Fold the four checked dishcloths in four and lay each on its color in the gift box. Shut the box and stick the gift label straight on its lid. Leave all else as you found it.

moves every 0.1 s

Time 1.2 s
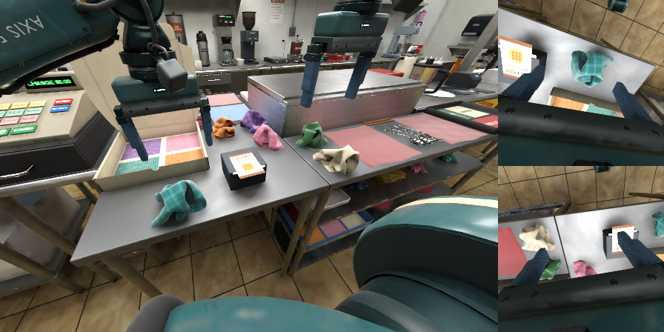C539 R541527336500600500409500457110e598491291 L466546320500600500410500457110e411516274 E475539

hold
B505500500
B518500500
B534500500
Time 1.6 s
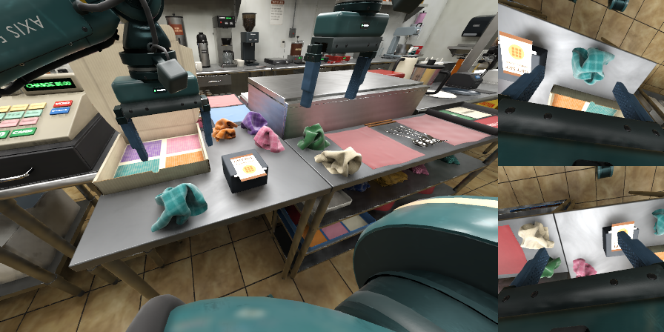C539 R541527336500600501410500457110e598491290 L466546320500600500410500457110e411516273 E475539

B545500500
B548500501
B541500501
B528500500
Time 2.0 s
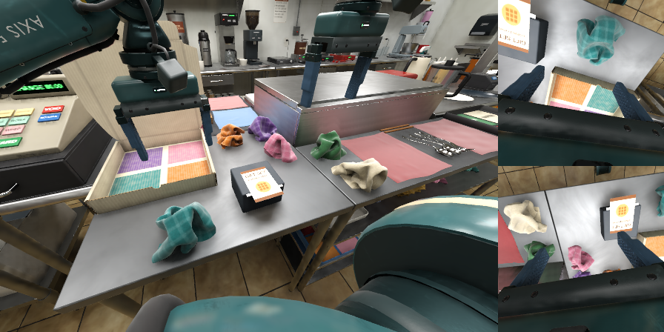C539 R541527336500600500409500458110e599491289 L466546320500600499410500457110e412516272 E475539

hold
hold
hold
hold
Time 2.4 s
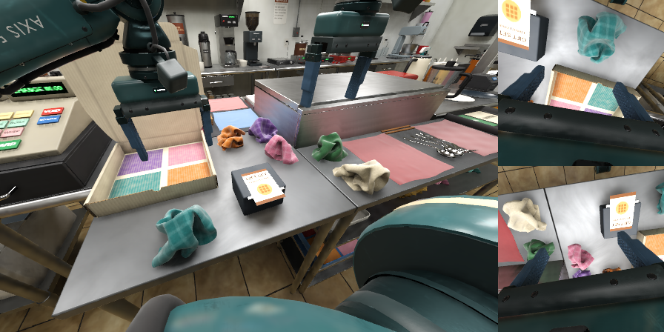C539 R541527336500600500409500457110e598491292 L466546320500600500410500457110e411516275 E475539

hold
hold
hold
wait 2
R500498500 L500498500
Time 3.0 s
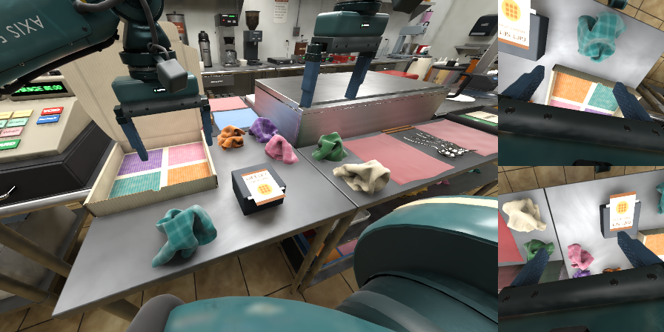C539 R541527336500600500409500457110e598491291 L466546320500600500410500457110e411516274 E475539

R500493500e500493500 L500493500e500493500
R500486500e500485500 L500486500e500485500
R500479500e500480500 L500479500e500480500
R500474500e499478499 L500475500e501477500
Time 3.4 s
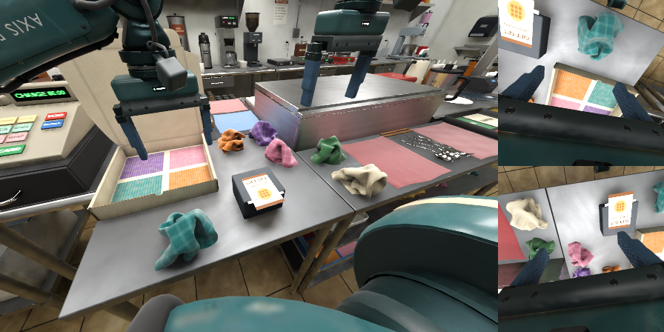C539 R541527336500600500409500458110e598491291 L466545320500600500410500457110e411516274 E475539

R500475500e499478499 L500475500e501477500
R500479500e500479500 L500478499e501479500
R500480500e500480500 L501480500e500480500
R500480500e500480500 L500481500e500480500
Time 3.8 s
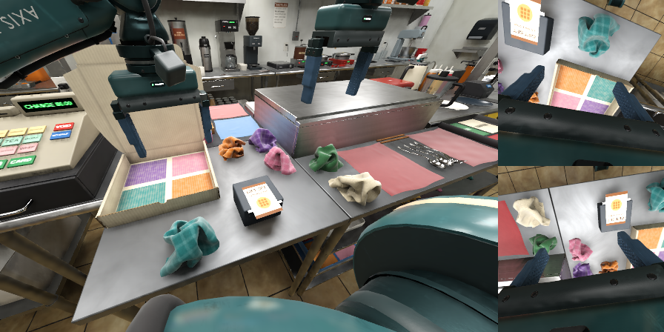C539 R541525336500600500409500457110e597491291 L466544320500600500410500457110e412515274 E475539

R500481500e500480500 L500481500e500480500
R500481500e501480500 L500481500e500480500
R500479500e500479500 L500479500e500479500
R500479500e500479500 L500479500e500479500
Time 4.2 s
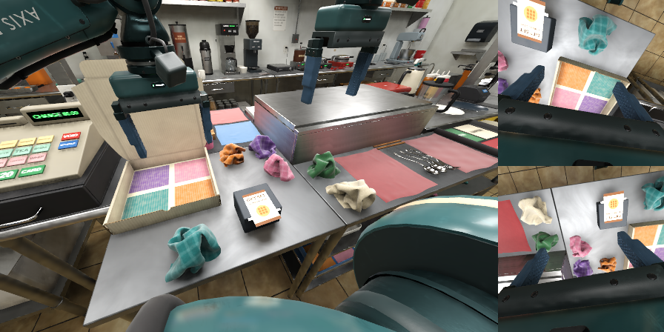C539 R541525336500600500409500457110e597491291 L466544320500600500410500457110e412515274 E475539

R500480500e500480500 L500480500e500480500
R500483500e501481500 L500483500e499482500
R500488500e502484501 L500488500e498485501
hold
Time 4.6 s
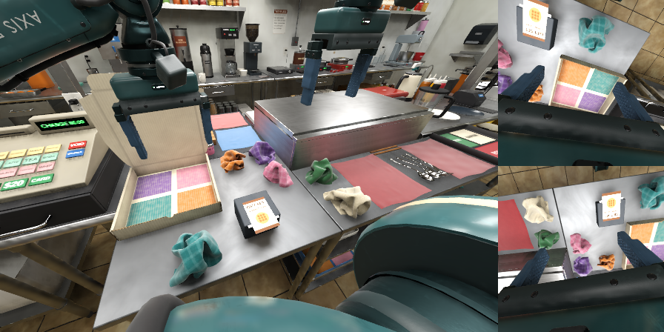C539 R541527336500600500410500457110e598491291 L466546320500600500410500457110e411516274 E475539

hold
hold
hold
hold
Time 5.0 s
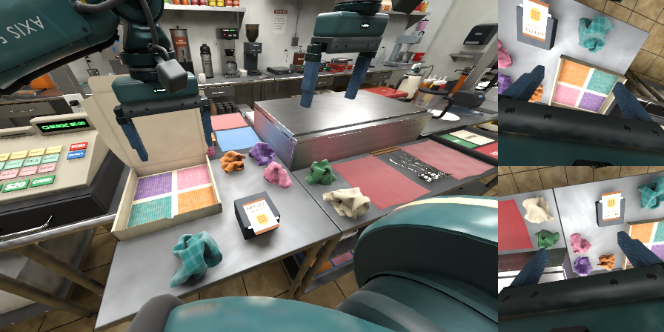C539 R541527336500600500409500457110e598491291 L466546320500600500410500457110e411516274 E475539

E502501
E519510
E547524
E575539
